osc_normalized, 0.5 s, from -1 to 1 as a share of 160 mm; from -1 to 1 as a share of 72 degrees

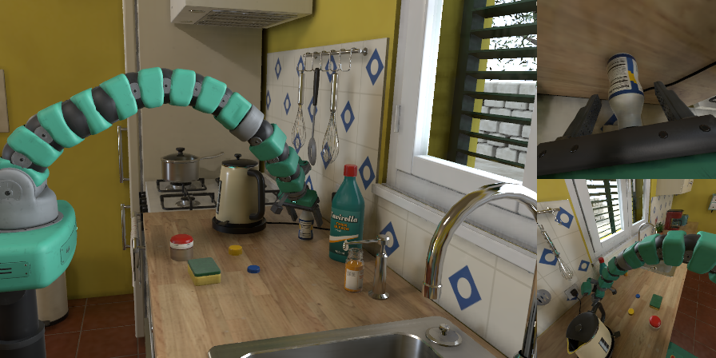R 799 119 64, 44 36 -82, -63 78 0, 79. Camera 291 -1172 496, 28 94 -22, 96 -28 3

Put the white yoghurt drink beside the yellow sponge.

[0.000, 0.002, 0.001, -0.001, 0.005, 0.001, 0.37]
